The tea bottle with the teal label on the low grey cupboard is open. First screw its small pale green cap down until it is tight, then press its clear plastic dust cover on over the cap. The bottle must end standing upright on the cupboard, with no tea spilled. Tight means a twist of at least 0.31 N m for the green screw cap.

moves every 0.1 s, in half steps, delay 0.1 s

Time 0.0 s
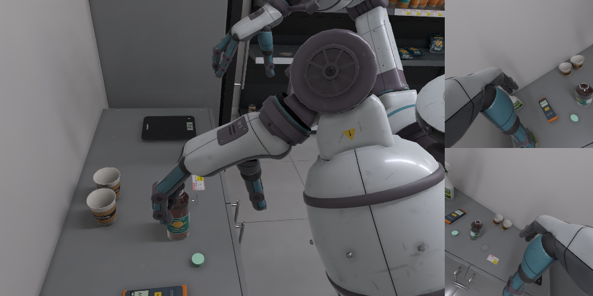C538 R521586442500600500401500487119t521486652i530630654m506630655e625552529 L502591328500600500599500512119t521514652i530370654m506370654e576618267

hold
R495512496494502500500t500503501i500497501m500496500 L492506512t500497501i500503501m500504500e504488498
R486530488485506502500t500507501i500493501m500493500e494516513 L478512531t500493501i500507501m500507500e506474500
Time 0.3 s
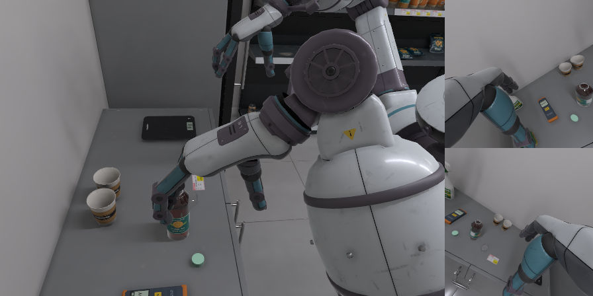C538 R521586442500600500401500487119t521487652i530629654m506630655e625552529 L501591329500600500599500512119t521513652i530370654m506370654e576618267

R475554480472512505500t500510501i500490501m500490500 L461522556t500490501i500510501m500510500e505456507
R466578475461516505500t500505501i500497500m500498500 L449534577t500489500i500510500m500511500e497452519
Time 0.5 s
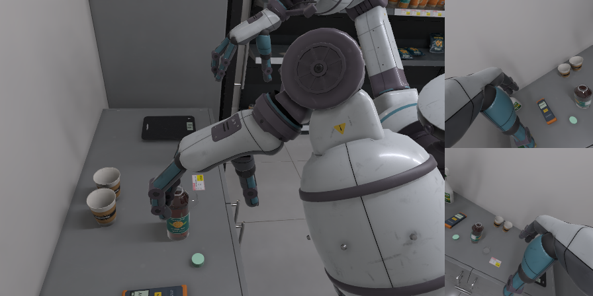C538 R520590440499600493401499490112t521492653i530623655m506625654e625552531 L499592332500600500599500512112t522508653i530377655m506375654e576615267

R455588469452518506500t500515502i500492501m500494500 L449550583t500490500i500509500m500511500e500456516
R455600463448520508500t500501500i500499500m500498500 L467582575t500490500i500510500m500511500e492500509
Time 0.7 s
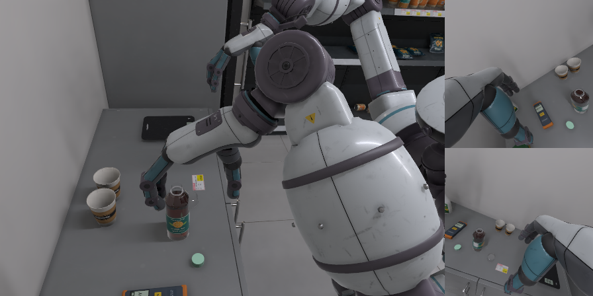C538 R515598436496598479400496497106t521495654i530621655m506622655e623557533 L493596341501600500599499512098t522501653i530383655m506382654e576610269

R455604458445522508500t500506501i500496501m500497500e474548530 L487608555t500490500i500510500m500510500e490542499
R456604453445522511500t500513500i500491500m500495500e467548522 L501620538t500489500i500510500m500511500e495562488
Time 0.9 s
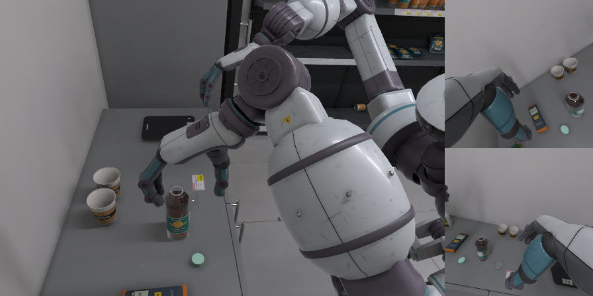C538 R510608432492592462400494505097t521501654i530617655m506619654e620561537 L491605348501600499599499512085t522495653i530389655m506389654e575608270

R459602459450522509500t500498500i500501500m500499500e477534514 L509618526t500498500i500500499m500501500e499564483
R466584465455518506500t500502500i500499500m500498500e457548516 L510598525t500488500i500506500m500504500e502552486
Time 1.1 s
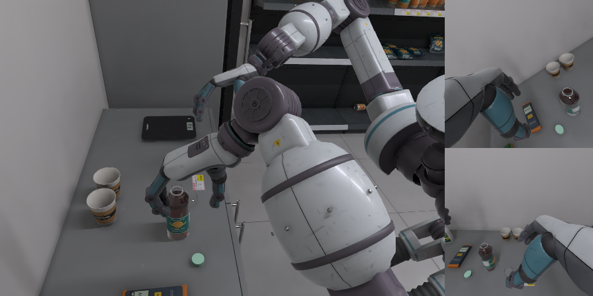C538 R505619427486583446401492515086t521508655i530612656m506617654e617566539 L491618352500600500599500512073t522489653i530395655m506396654e574614269

R474576469461516505500t500488498i500507499m500503500e441574525 L510588522t500499500i500502500e501546490
R474570475464514505500e439584527 L508578521t500497500i500505500m500505500e501540493
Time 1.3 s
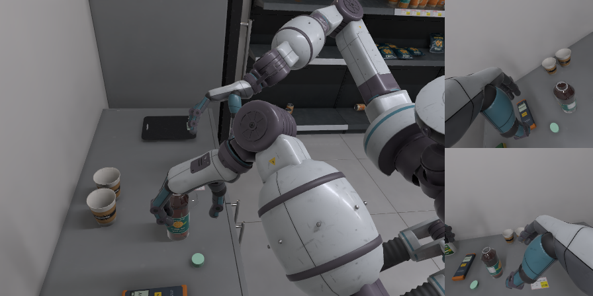C538 R502627423481574435403494522092t521504655i530615656m506617655e613570539 L492628354500600500599500512068t522485653i530396655m506396654e574620268

R474564478468512506500t500493499e447574518 L505574518t500492499i500507499m500504499e500538494
R476556479472512505500e451566510 L505564515500498500500t499500500i500501500m500501500e500532497
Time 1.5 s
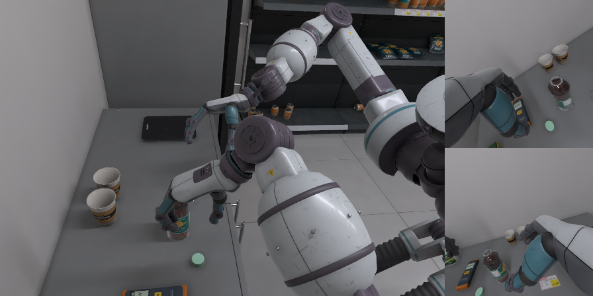C538 R499634420476565428404495527101t521498653i530619655m506619655e606578542 L493636357500600500599500512065t522485653i530399655m506399654e575624267

R479552476475512505500e450570509 L507560514t500501500i500499500e500530497
R480552474475510505500e447578506 L508564515e500532497
